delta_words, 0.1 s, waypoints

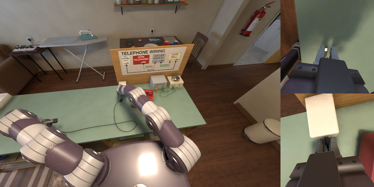R -172 737 632, -9 82 56, 99 1 14, 25. L -660 747 243, 0 100 -1, -16 1 99, 22. Base. Camera 775, 0 77 64, 100 0 0

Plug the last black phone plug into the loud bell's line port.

R up 2 near 2 tipaway 0 L right 2 down 12 tipleft 1 B500500501
